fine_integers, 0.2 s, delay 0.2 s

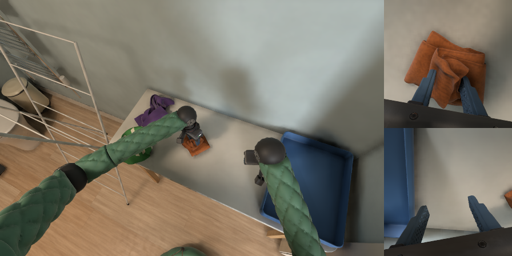R 696 -98 165, 18 8 -98, -39 92 0, 66. L 736 203 35, -3 -11 -99, 29 95 -11, 39. Base. Camera 368 -44 953, 41 27 -87, 43 -90 -8
69616,-9759,16548,-5834,28861,554,6568,73633,20337,3490,-4668,-30872,1776,3942,0,0,0

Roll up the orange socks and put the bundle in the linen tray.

69613,-9752,16555,-5833,28857,558,6568,73838,20763,6376,-4667,-30878,1780,3949,-1,2,3
